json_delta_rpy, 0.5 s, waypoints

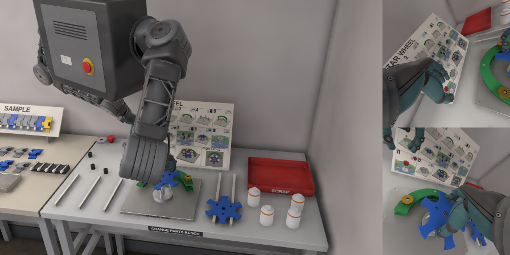R 125 -116 98, 1 0 -100, 100 -5 1, 81, tips 15 -1 125, 23 96 125, 7 95 125, -10 43 55. L 220 80 141, 0 0 -100, -94 35 0, 40, tips 15 -19 124, 24 -74 125, 7 -74 125, -10 -41 66. Base. Camera -622 -822 860, 70 53 -48, 60 -80 0

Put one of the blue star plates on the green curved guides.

{"right": {"position": {"x": -1.5, "y": 0.3, "z": -18.5}, "rotation": {"roll": -2.0, "pitch": 0.8, "yaw": 0.8}, "grip": 0.69, "thumb": {"thumb_x": 2.0, "thumb_y": 23.0, "thumb_z": 0.0}, "index": {"index_x": 1.0, "index_y": -13.0, "index_z": 1.0}, "middle": {"middle_x": -2.0, "middle_y": -11.0, "middle_z": -1.0}, "ring": {"ring_x": 0.0, "ring_y": -0.4, "ring_z": 0.3}}, "left": {"position": {"x": 0.0, "y": -0.2, "z": 0.0}, "thumb": {"thumb_x": 0.0, "thumb_y": -0.1, "thumb_z": 0.0}, "index": {"index_x": 0.0, "index_y": 0.1, "index_z": 0.0}, "middle": {"middle_x": 0.0, "middle_y": 0.1, "middle_z": 0.0}, "ring": {"ring_x": 0.0, "ring_y": 0.0, "ring_z": 0.1}}, "base": {"forward": -0.1, "left": 0.1, "turn_left": 0.0}}
